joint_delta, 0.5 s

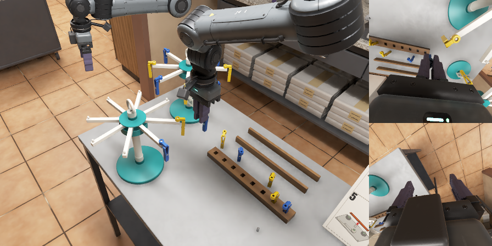R joints 29 -1 -4 74 -1 -98 5, 608 -210 1023, 9 0 -100, 0 -100 0, 94. L joints 79 52 -108 121 -70 -21 -5, 347 243 1021, 2 1 -100, 32 -95 0, 12. Torso joints 698. Base. Camera 643 820 1594, -28 -68 -68, -92 39 0

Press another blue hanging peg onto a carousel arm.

R500500500501500500500500 L588289484398488596634488 B500500500
